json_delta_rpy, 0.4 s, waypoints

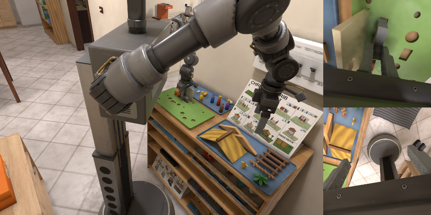R 516 -60 410, 0 0 -100, -11 -99 0, 110. L 188 555 76, -2 19 -98, -62 -77 -14, 15. Base. Camera 295 -685 862, -17 79 -59, 97 24 4

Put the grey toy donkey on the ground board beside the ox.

{"right": {"position": {"x": 0.3, "y": 0.7, "z": -0.7}, "rotation": {"roll": -0.1, "pitch": -0.1, "yaw": 0.0}}, "left": {"position": {"x": 1.0, "y": -2.9, "z": -2.3}, "rotation": {"roll": 0.9, "pitch": 1.5, "yaw": 0.4}, "grip": 0.00}}
